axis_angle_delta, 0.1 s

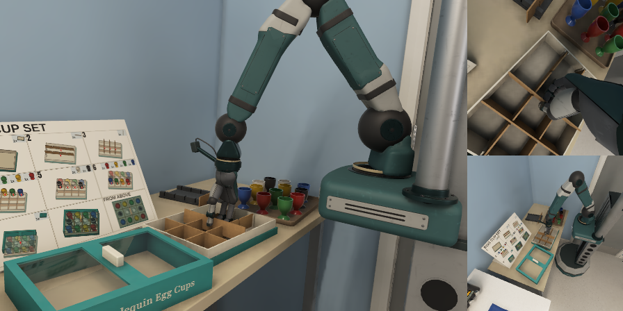R 399 196 40, 9 60 -79, -8 -79 -61, 0, tips 18 52 119, 22 62 106, 5 65 109. Base. Camera -95 908 354, 52 -84 -16, -84 -53 6

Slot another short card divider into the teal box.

position: 0.0 0.0 -0.2; rotation: -0.73 -0.52 -0.45 0.1; thumb: 0.2 1.1 -0.6; index: 0.0 -0.2 0.0; middle: 0.0 0.0 0.0
base: 0.0 0.0 0.0
